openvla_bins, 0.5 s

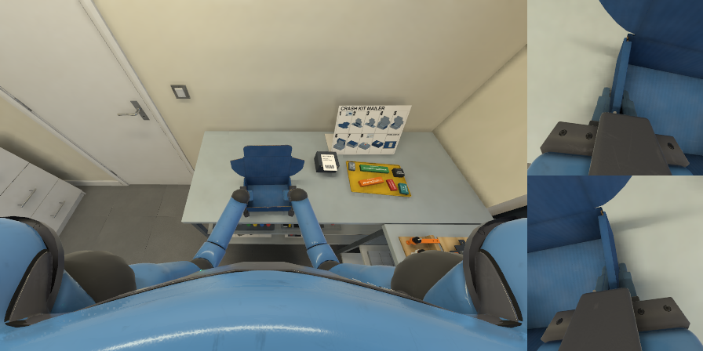R 144 102 975, -2 5 100, 100 -1 2, 17. L -101 105 973, -1 4 100, 100 -3 1, 20. Base. Head 0 58. Camera 907, 0 -53 -85

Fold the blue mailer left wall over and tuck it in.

128 128 128 128 128 128 46 128 128 128 129 128 129 47 128 128 128 128 128
